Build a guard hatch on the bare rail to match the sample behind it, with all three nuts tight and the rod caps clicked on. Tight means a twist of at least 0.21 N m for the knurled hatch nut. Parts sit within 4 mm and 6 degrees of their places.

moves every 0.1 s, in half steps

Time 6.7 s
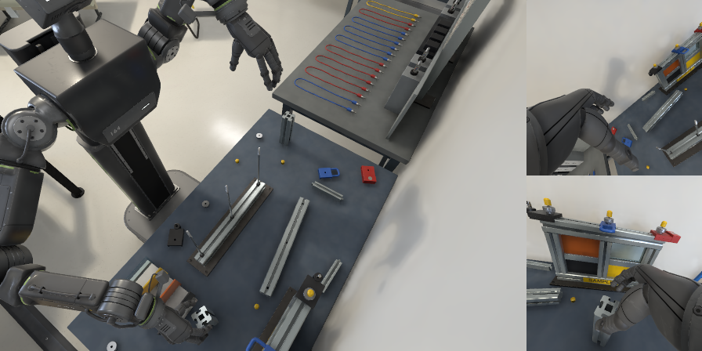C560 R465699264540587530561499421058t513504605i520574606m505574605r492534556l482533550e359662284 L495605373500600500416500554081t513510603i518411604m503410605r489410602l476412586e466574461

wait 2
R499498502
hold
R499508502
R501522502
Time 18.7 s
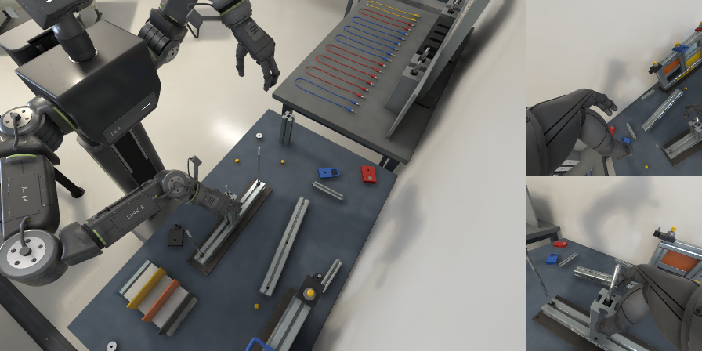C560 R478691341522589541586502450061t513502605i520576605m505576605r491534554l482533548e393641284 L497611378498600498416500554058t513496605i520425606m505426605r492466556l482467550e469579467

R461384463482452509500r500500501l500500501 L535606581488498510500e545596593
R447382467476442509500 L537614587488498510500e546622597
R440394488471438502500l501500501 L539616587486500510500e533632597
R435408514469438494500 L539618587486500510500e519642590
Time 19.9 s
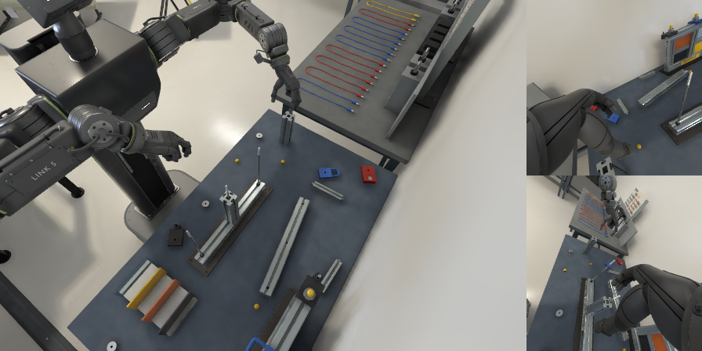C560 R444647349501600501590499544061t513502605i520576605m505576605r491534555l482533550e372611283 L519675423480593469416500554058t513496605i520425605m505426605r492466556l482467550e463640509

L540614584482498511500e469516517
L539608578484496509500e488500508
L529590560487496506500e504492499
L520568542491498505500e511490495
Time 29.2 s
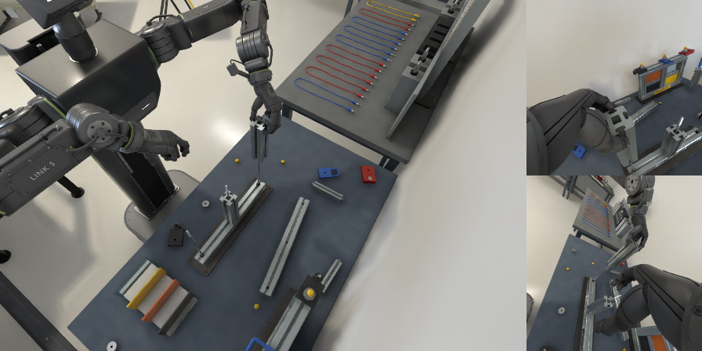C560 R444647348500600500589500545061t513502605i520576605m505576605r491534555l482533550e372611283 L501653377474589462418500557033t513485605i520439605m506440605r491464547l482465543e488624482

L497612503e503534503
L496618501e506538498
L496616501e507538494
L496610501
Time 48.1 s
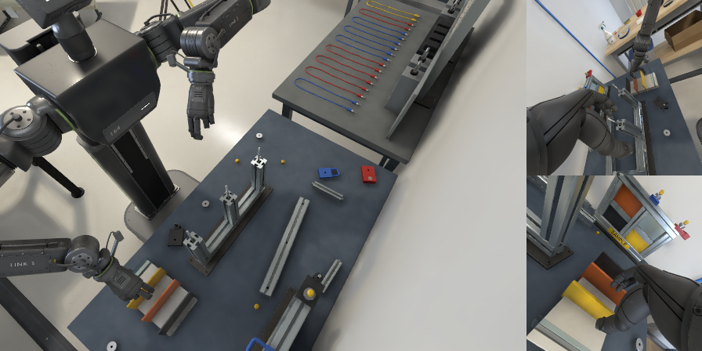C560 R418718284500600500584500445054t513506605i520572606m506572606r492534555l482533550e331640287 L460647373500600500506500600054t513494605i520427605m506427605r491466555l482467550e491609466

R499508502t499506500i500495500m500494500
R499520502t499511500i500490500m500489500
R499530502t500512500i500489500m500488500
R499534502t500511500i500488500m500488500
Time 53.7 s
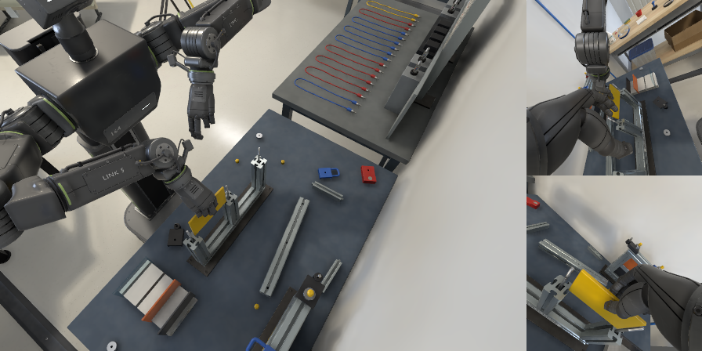C560 R466673327500600500584500445003t513532604i518548605m504547603r492534556l482533550e393605291 L461647374500600500506500600054t513494605i520427605m506427605r491466555l482467550e491609466

hold
hold
R496500495512498497500
R495502491521494494500
R493504491521494494500
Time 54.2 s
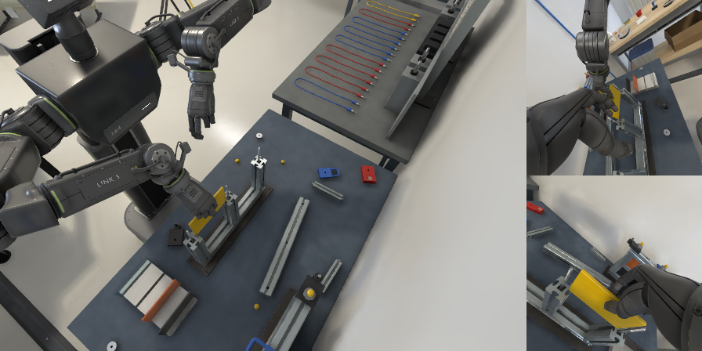C560 R466674326502600507585503447003t513532604i518548605m504547603r492534556l482533550e390607289 L461647374500600500506500600054t513494605i520427605m506427605r491466555l482467550e491609466

R494506493515496496500
R498512499
R498516501
R498514501
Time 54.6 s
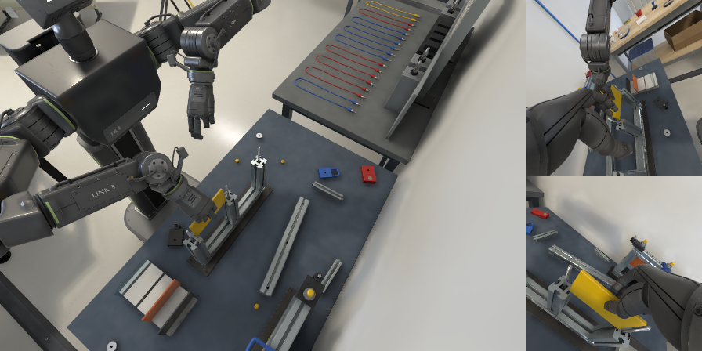C560 R466676326503599512585504448003t513532604i518548605m504547603r492534556l482533550e388610287 L461647374500600500506500600054t513494605i520427605m506427605r491466555l482467550e491609466

R496510499498500501500
R498508499495500504500
R499508502493500504500
R502506506491500505500
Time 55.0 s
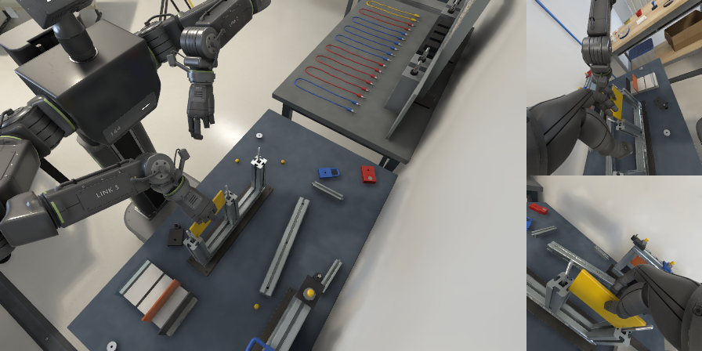C560 R466678326501600509585504448003t513532604i518548605m504547603r492534556l482533550e389611287 L460647374500600500506500600054t513494605i520427605m506427605r491466555l482467550e491609466

R502506508493500504500
R502502506495500504500
hold
hold
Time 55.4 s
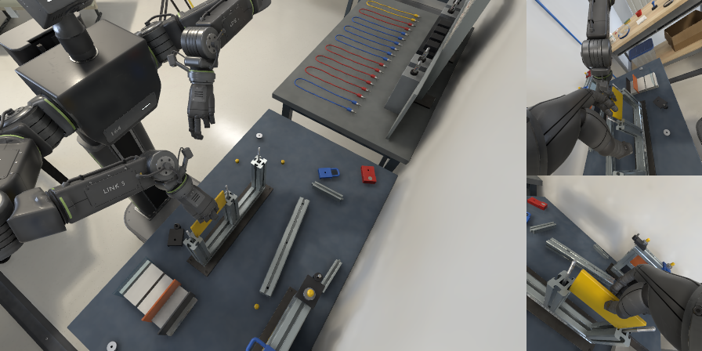C560 R466679326499600506585504448003t513532604i518548605m504547603r492534556l482533550e392610288 L461647374500600500506500600054t513494605i520427605m506427605r491466555l482467550e491609466

hold
R499518502e509504502
R499540502
R499564502
R498582501
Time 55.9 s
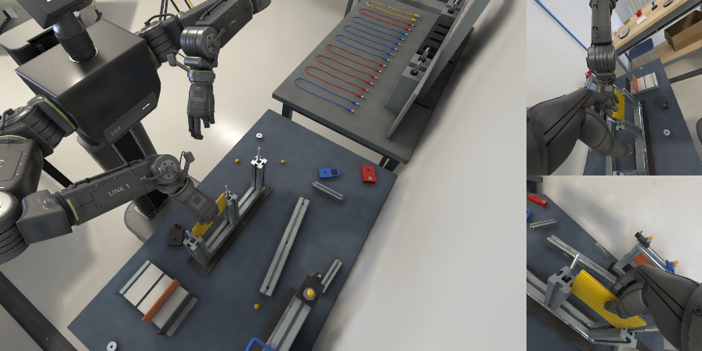C560 R466685326499600506585504448003t513532604i518548605m504547603r492534556l482533550e394613288 L461647374500600500506500600054t513494605i520427605m506427605r491466555l482467550e491609466

R498600501e531558498
R496610501e534564501
R496610501e532568503
R497600503e528566505
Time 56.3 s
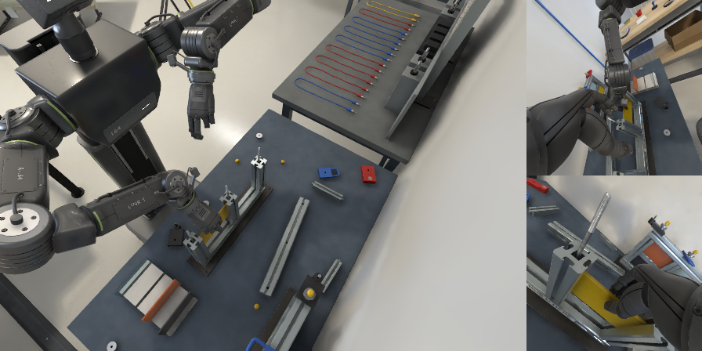C560 R466701326498600506585505448003t513532604i518548605m504547603r492534556l482533550e400623288 L461647374500600500506500600054t513494605i520427605m506427605r491466555l482467550e491609466

R498582501
R498562501
R498542501
R496526501
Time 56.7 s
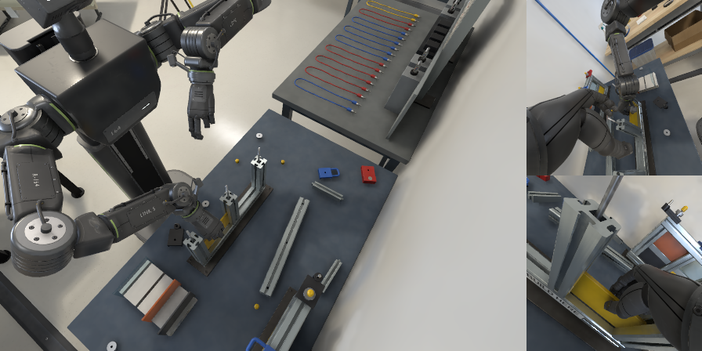C560 R466717326499600506585505448003t513532604i518548605m504547603r492534556l482533550e402632289 L461647374500600500506500600054t513494605i520427605m506427605r491466555l482467550e491609466

R496512501
R498504501
hold
hold
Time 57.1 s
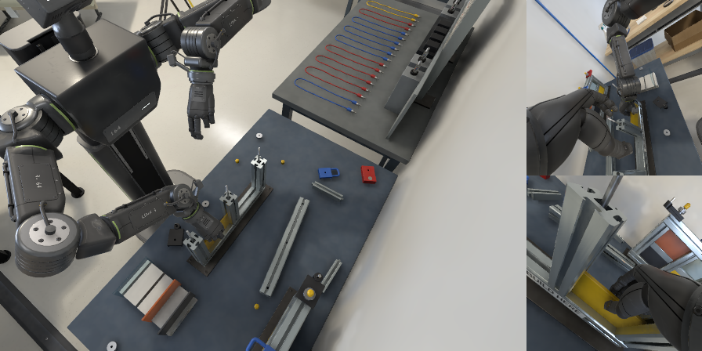C560 R466718326499600506585504448003t513532604i518548605m504547603r492534556l482533550e403634289 L461647374500600500506500600054t513494605i520427605m506427605r491466555l482467550e491609466

hold
Rt500503499i500498499m500499500
R499496502t500499500i500499500m500499500 L501500502
R499478502i500501500m500501500 L512504513
R502454501500498500500t500499500i500502500m500502500e496464499 L530508527
R519422501501494502500t500498500i500503500m500503500e497442503 L555514547
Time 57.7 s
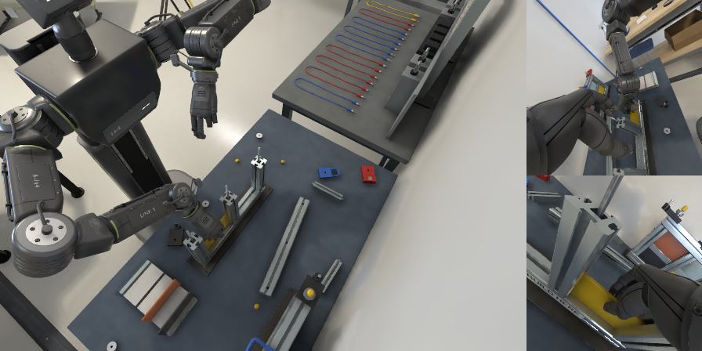C560 R467715327499600506586504448006t513531605i518549605m504548603r492534556l482533550e402631288 L463648375500600500506500600054t513494605i520427605m506427605r491466555l482467550e490611469

R537400498501490504500t500497500i500503500m500503500e501426510 L576520562
R551390488502486508500t500493500i500505500m500506501 L590524576
R553398473503486510500i501504501m501505502 L599528580
R538420450504492513500i501504501 L602528583
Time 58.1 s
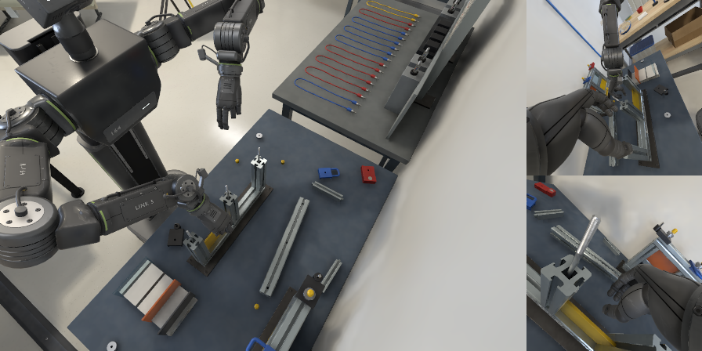C560 R474697324494600507589508455016t513525605i518553605m504554604r492534556l482533550e401618290 L478652388500600499506501600054t513494605i520427605m506427605r491466555l482467550e486621484

R519446428506500515500 L602528581
R495474400507508517500i501501500 L597526579
R474498378507514517500e454504478 L591526572
R453518370506518513500 L573520559
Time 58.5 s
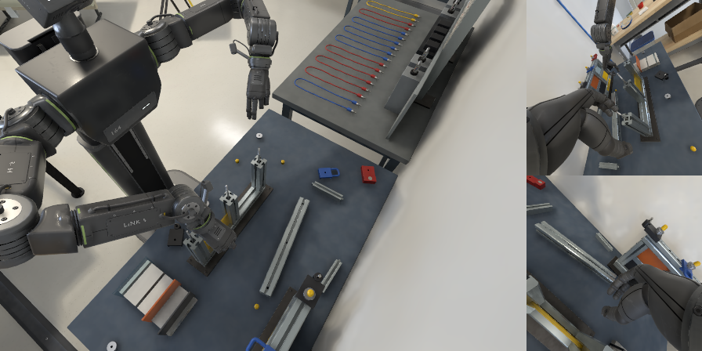C560 R475691308484598512586519453019t513524605i520555606m505555605r492534556l482533550e395616288 L497658402500600499506501600054t513494605i520427605m506427605r491466555l482467550e479628495

R441530371505518509500e434538466 L554514543
R430542378501516504500e426550465 L530506525
R421550387496512499500
R413558398489508491500e405554473
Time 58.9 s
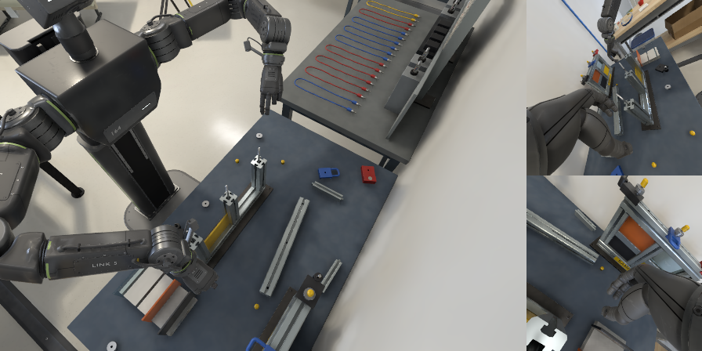C560 R464698286482597515580523445019t513524605i520555605m505555605r492534556l482533550e382623282 L504660408500600499506501600054t513494605i520427605m506427605r491466555l482467550e477630498

R406564408485502483500
R406572423481498478500
R412576439481494476500
R433570461484494482500e426552502 Le503500497
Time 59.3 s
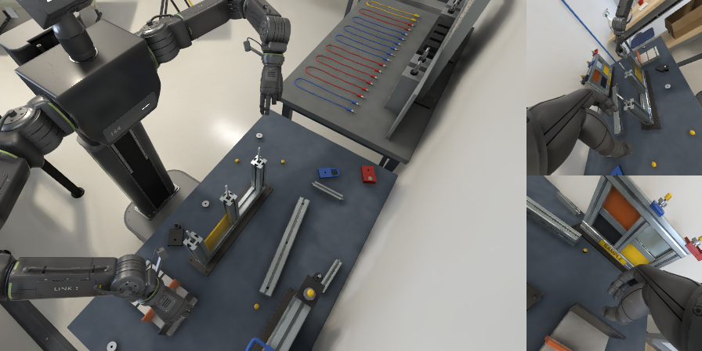C560 R448710271494600505582507444019t513524605i520556605m505555605r492534556l482533550e363633279 L504660408500600500506500600054t513494605i520427605m506427605r491466555l482467550e477630497

R455558479490494488500
R477536492
hold
R498502501499500498500
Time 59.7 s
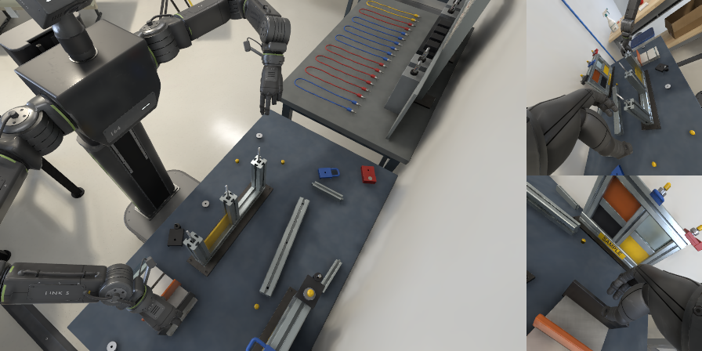C560 R443718268499600501584501446019t513524605i520556605m505555605r492534556l482533550e357638279 L504660408500600500506500600054t513494605i520427605m506427605r491466555l482467550e477630497

hold
hold
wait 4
R500500500
hold
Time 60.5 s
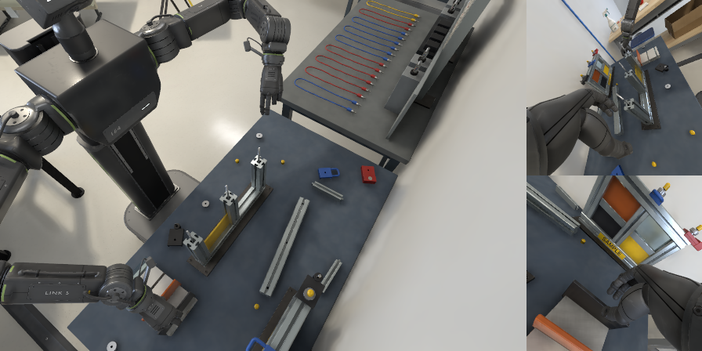C560 R443718268500600501584500446019t513524605i520556605m505555605r492534556l482533550e357638279 L504660408500600500506500600054t513494605i520427605m506427605r491466555l482467550e477630497

hold
hold
R501508502
R501520502
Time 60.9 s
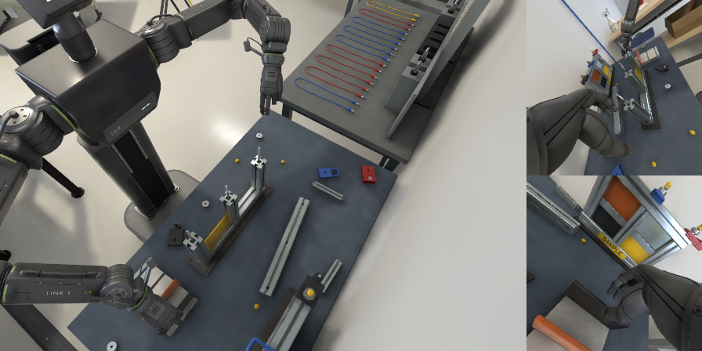C560 R443719268500600501584500446019t513524605i520556605m505555605r492534556l482533550e357638279 L504660408500600500506500600054t513494605i520427605m506427605r491466555l482467550e477630497

R500530500498500501500
R498534501
R498534501
R498532501
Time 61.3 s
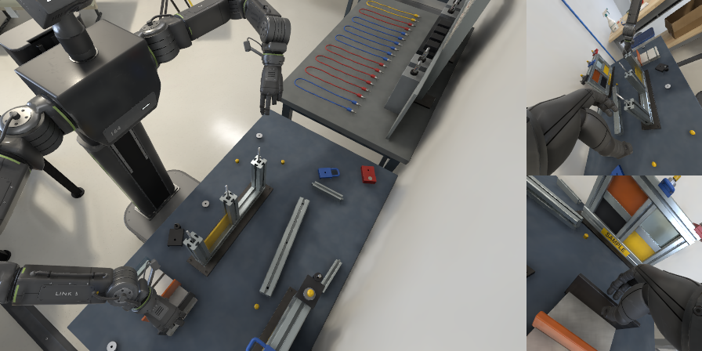C560 R443726267500600500584500446019t513524605i520556605m505555605r492534556l482533550e359641279 L504660408500600500506500600054t513494605i520427605m506427605r491466555l482467550e477630497

R498522501
hold
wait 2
Rt499503500i499498500m499498500
Rt499504500m499497499
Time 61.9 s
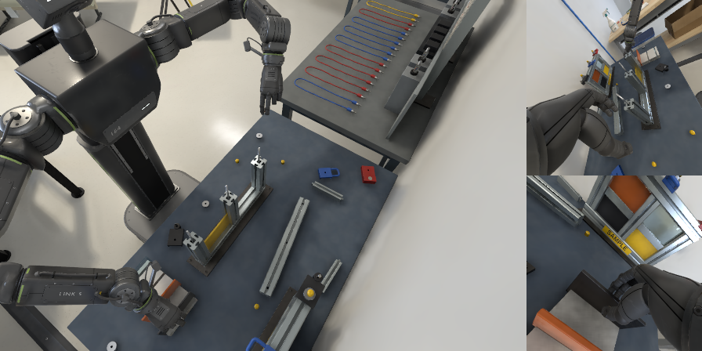C560 R443728267500600500584500446019t513524605i520555605m505555605r492534556l482533550e360642279 L504660408500600500506500600054t513494605i520427605m506427605r491466555l482467550e477630497

Ri499498500
Rt500504500i499497500m499497499
Rt501505500
Rt501505499i499497499m499498499
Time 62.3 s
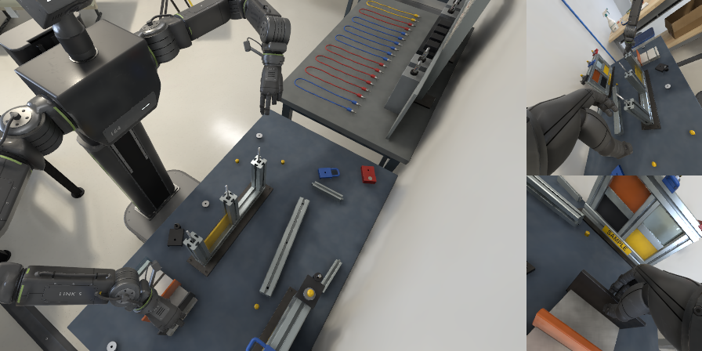C560 R443728267500600500584500446011t513529605i518552606m503551604r492534556l482533550e360642279 L504660408500600500506500600054t513494605i520427605m506427605r491466555l482467550e477630497

Rt501505499i500496499m500498500
Rt501506499i500496499m500498500
Rm500498500
Rt501505499i500497499m500497499
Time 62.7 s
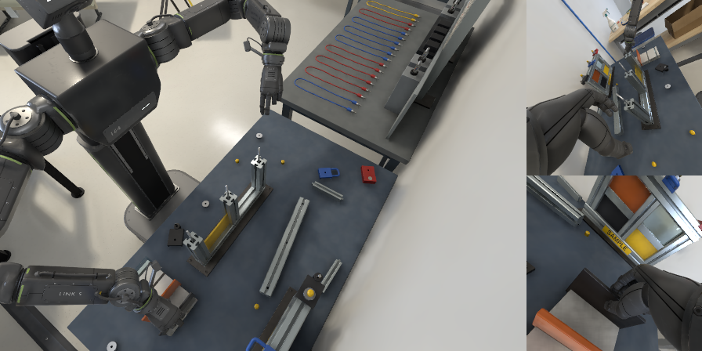C560 R443728267500600500584500446004t513533604i518549605m503549604r492534556l482533550e360642279 L504660408500600500506500600054t513494605i520427605m506427605r491466555l482467550e477630497

Rt500507498i499496499
Rm501497499
Rt500508498
R498496501
R498482501t500508497
R498464501
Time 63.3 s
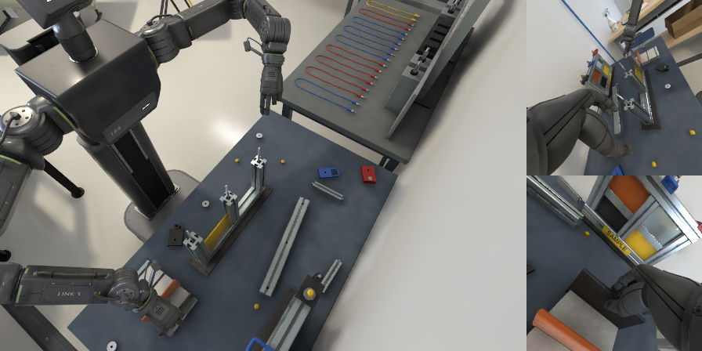C560 R443726267500600500584500446003t513534604i518549605m504549604r492534556l482533550e360642279 L504660408500600500506500600054t513494605i520427605m506427605r491466555l482467550e477630497

R501448504
R507436510500502500500
R522420527500504500500e501468498
R538404545500506500500e515466496
